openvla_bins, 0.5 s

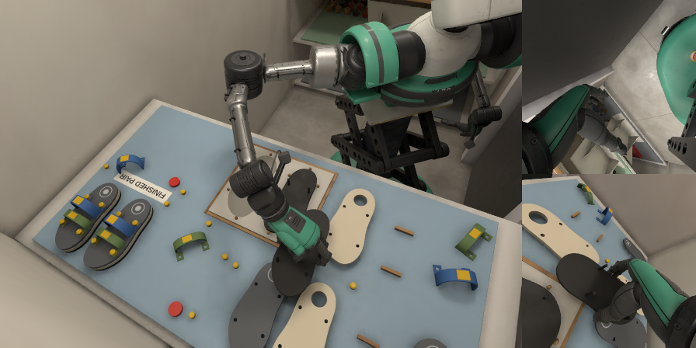R 88 165 699, 3 66 75, 87 34 -35, 79, tips 15 -2 125, 24 92 126, 7 92 125, -10 42 56, -22 42 51. L 761 -184 1254, -30 -21 93, -87 -33 -36, 96, tips 15 12 123, 21 -106 124, 4 -106 125, -13 -107 122, -28 -104 102. Base. Camera 1596, -10 -57 -81

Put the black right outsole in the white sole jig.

89 74 168 128 128 128 170 128 128 128 128 128 128 128 128 128 128 128 128 128 128 128 128 128 128 128 128 128 255 128 128 128 128 128 128 128 128 128 128 128 128 128 128 128 128 128 128
